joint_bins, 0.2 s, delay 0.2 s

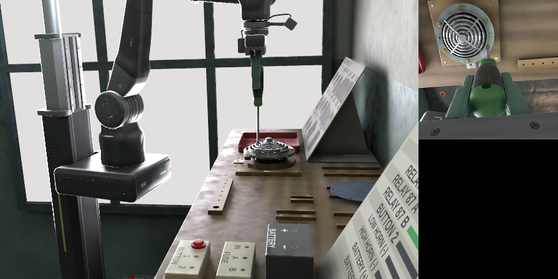R joints 5 26 70 0 84 -19, 549 -108 239, 0 0 -100, 24 -97 0, 31. Torso joints 424. Base. Camera 893 -1253 378, -38 90 -23, 92 38 -4

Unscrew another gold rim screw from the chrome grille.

128 128 131 128 125 125 50 128 128 128 128
